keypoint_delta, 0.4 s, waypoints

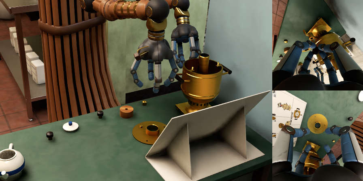R 84 667 1276, 0 100 0, -14 0 99, 79, tips 0 -49 178, 49 0 179, 0 49 179, -49 0 179. L 254 716 1566, 12 79 -60, 94 10 32, 31, tips 0 15 177, 22 0 178, 1 -35 185, -23 0 179. Base. Camera 908, 1 48 88, 100 -3 0

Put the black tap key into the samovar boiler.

R500500500500500496499499505t500500500i500500500m500501500r500500500 L505512506476491480503491493t500494498i500500500m499509496r500500500
